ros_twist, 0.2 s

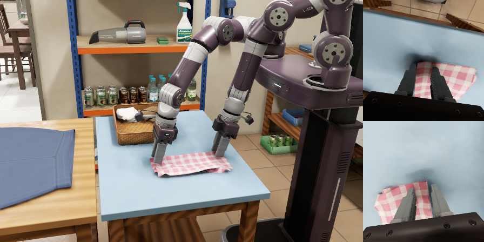R 566 61 820, 21 0 -98, 0 -100 0, 33. L 345 58 819, 26 0 -97, 1 100 0, 31. Base. Camera 756 1064 1398, -24 -89 -40, -97 25 3

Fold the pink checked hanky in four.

right_twist: {linear: {x: 0.001, y: -0.002, z: -0.010}, angular: {x: 0.00, y: 0.00, z: 0.00}}
right_gripper: {position: 0.033}
left_twist: {linear: {x: -0.003, y: 0.001, z: -0.009}, angular: {x: 0.00, y: 0.00, z: 0.00}}
left_gripper: {position: 0.031}
cmd_vel: {linear: {x: 0.000, y: 0.000}, angular: {z: 0.00}}
